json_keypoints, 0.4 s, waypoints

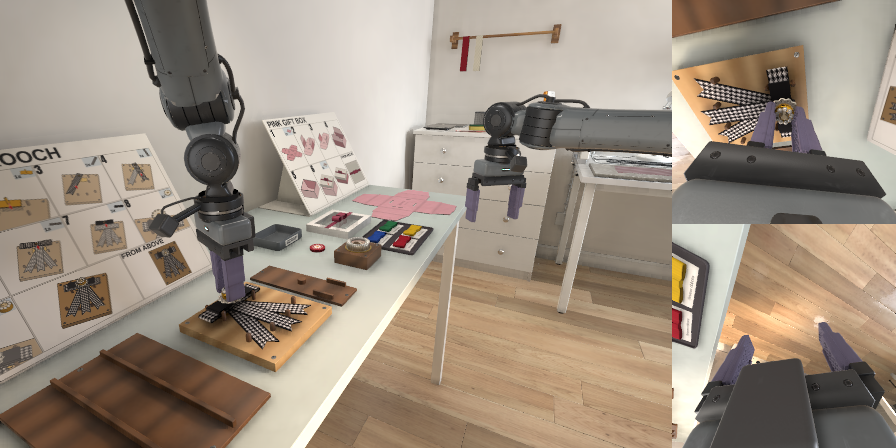R 463 12 74, 0 0 -100, 0 -100 0, 94. L 281 578 49, 0 0 -100, 86 52 0, 26. Base. Camera -258 500 344, 93 -16 -34, -17 -98 -1
{"right": {"points": [463.2, 11.9, 194.2, 463.2, 68.9, 74.2, 463.2, -45.1, 74.3]}, "left": {"points": [280.8, 578.2, 168.8, 300.7, 590.2, 48.8, 261.4, 566.5, 48.7]}, "base": [0.0, 0.0, 0.000]}

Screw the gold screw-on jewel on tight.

{"left": {"points": [280.8, 578.3, 168.7, 299.3, 586.7, 48.8, 262.9, 569.9, 48.7]}, "base": [0.0, -0.1, 0.000]}
